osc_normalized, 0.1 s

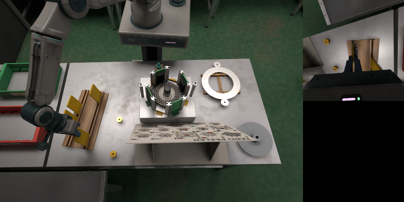R 663 -230 113, 1 15 -99, -5 -99 -15, 5. Base. Camera 826 125 848, -42 -7 -90, -11 99 -3

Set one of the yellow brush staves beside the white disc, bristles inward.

[0.002, -0.008, 0.048, 0.000, 0.000, 0.000, 1.00, 0.000, 0.000, 0.000]
